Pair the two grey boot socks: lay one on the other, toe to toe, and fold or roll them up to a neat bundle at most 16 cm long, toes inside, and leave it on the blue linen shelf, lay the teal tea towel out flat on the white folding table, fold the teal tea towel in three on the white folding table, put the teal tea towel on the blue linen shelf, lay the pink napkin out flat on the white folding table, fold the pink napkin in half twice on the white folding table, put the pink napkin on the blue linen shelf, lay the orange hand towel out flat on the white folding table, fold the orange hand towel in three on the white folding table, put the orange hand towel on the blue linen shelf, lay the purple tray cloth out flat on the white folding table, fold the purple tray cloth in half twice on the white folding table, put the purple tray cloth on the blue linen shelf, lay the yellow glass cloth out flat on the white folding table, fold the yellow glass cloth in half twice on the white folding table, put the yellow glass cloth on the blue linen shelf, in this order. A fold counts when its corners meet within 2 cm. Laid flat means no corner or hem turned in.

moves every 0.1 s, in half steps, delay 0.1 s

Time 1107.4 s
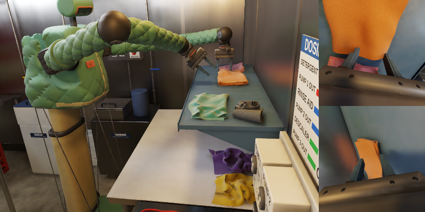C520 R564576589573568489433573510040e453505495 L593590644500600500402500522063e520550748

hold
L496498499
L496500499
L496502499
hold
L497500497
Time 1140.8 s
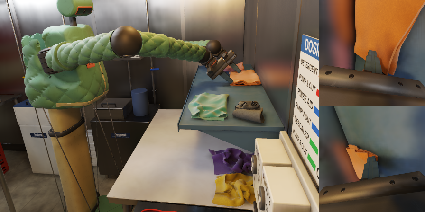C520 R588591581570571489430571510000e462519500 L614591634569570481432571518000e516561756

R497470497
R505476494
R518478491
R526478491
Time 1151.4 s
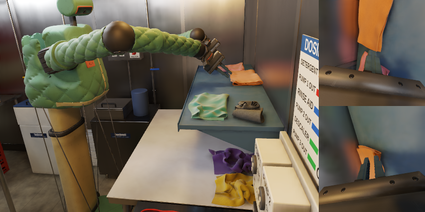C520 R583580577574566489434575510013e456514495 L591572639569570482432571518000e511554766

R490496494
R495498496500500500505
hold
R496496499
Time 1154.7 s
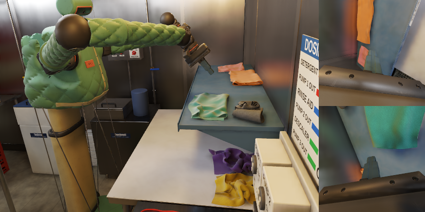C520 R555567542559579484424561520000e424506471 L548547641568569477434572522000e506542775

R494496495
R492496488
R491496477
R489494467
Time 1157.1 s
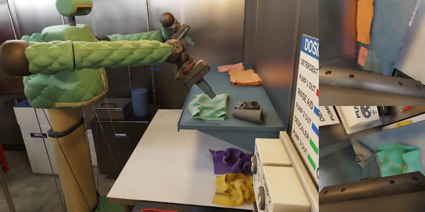C520 R543573472562577482427564522000e384521452 L547547641568569477434572522000e506542775

R498516469
R498506480
R497500492
hold
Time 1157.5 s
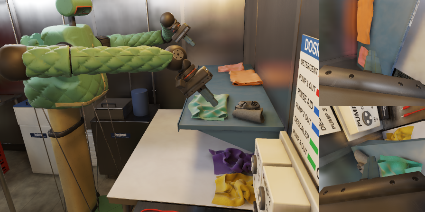C520 R543577464562577482427564522000e383524452 L548547641568569477434572522000e506542775

hold
hold
hold
hold
R499496507
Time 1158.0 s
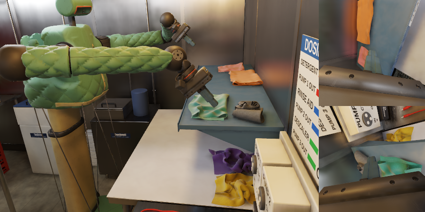C520 R543577464562576482427564522000e383524452 L547547641568569477434572522000e506542775

R501496508
hold
hold
hold
R500500506e526494506
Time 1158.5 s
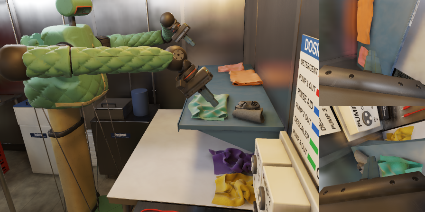C520 R543577464562576482427564522000e383524452 L547547641568569477434572522000e506542775

R505504507
R512508508
R517512511
R517518514
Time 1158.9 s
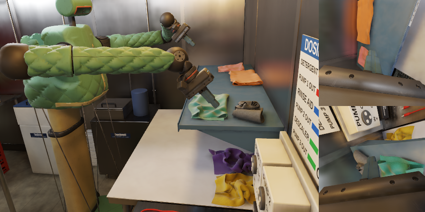C520 R544579465562577482427564522000e385523452 L547547641568569477434572522000e506542775

R515522513499500502500
R514522512
R512520510
R508520509
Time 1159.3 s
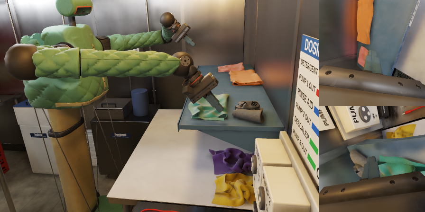C520 R548584467561577482426564522000e390524453 L548547641568569477434572522000e506542775

R503518508
R503516508
R503516508
R500514506e528502508
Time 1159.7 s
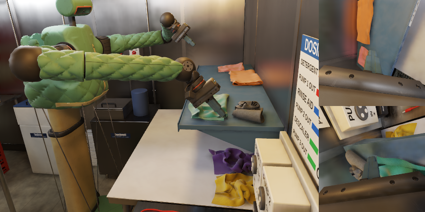C520 R550589468561577482426564522000e393526454 L547547641568569477434572522000e506542775

R498510506
hold
hold
hold
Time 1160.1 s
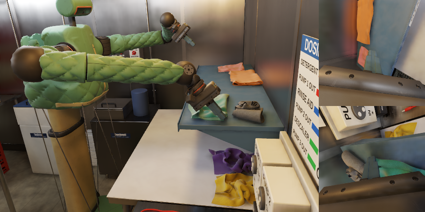C520 R551592469561577482426564522000e393526454 L548547641568569477434572522000e506543775

hold
R499498502
hold
R497498503
R499498504
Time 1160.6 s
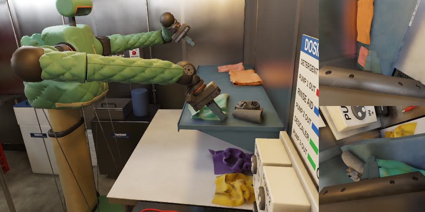C520 R551592469561577482426564522000e394526454 L547547641568569477434572522000e506543775

R497500503
hold
R497498503
R497500503
R499500504
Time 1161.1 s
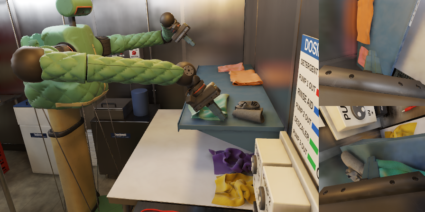C520 R551593469561577482426564522000e394526454 L547547641568569477434572522000e506543775

hold
R500500506
R503500508
R504498511
R504500511
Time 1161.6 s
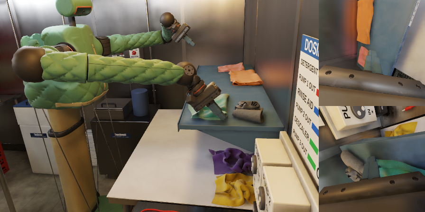C520 R551593470561577482426564522000e394526454 L547547641568569477434572522000e506543775

R504500511
R504498511
R505498512
R504498511
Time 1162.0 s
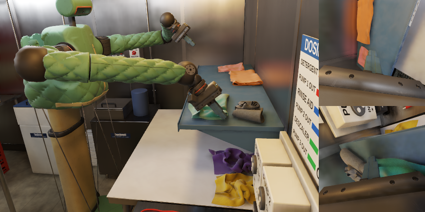C520 R553593471561577482426564522000e396526454 L547547641568569477434572522000e506543775

R501498508
R499500507
hold
hold
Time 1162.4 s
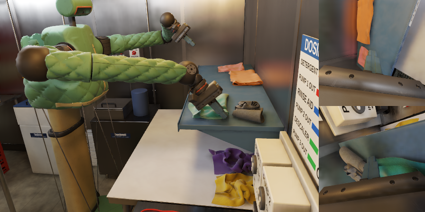C520 R553593473561577482426564522000e397526455 L547547641568569477434572522000e506543775

hold
R497496503
R497494503
R497490503
R497484503
R495480503
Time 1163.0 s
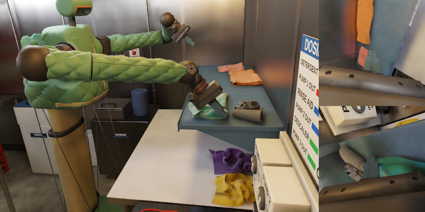C520 R553592473561577482426564522000e397526455 L548547641568569477434572522000e506543775

R493480502
R487478500
R483478499
R473476498500500497500
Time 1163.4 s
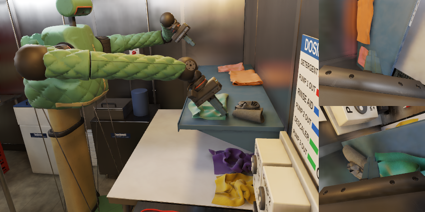C520 R552589473561577481426564522000e395525454 L547547641568569477434572522000e506542775

R466472497
R463472494498500496500
R467476496
R473482495500500497500
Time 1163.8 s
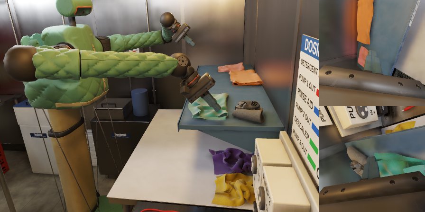C520 R546584471563575481428566521000e388525452 L547547641568569477434572522000e506543775

R483486499
R492490501
R497494503
hold
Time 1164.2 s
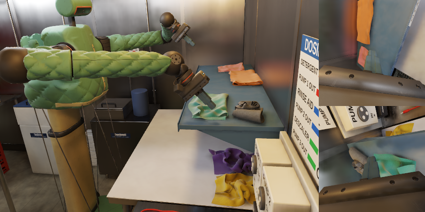C520 R542581470564575481429567521000e383525451 L547547641568569477434572522000e506543775

hold
hold
hold
hold
